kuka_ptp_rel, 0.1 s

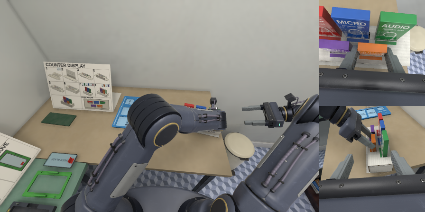R joints 24 37 -36 73 -123 -108 -137, 451 -397 983, 23 89 -39, 97 -25 0, 76. L joints -58 62 -7 78 -53 37 78, 487 -238 891, 60 -14 -79, -23 -97 0, 52. Torso joints 454. Base. Head 2 47. Camera 52 0 1467, 68 2 -73, 3 -100 0

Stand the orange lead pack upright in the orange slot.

L: GRIP(67.2)
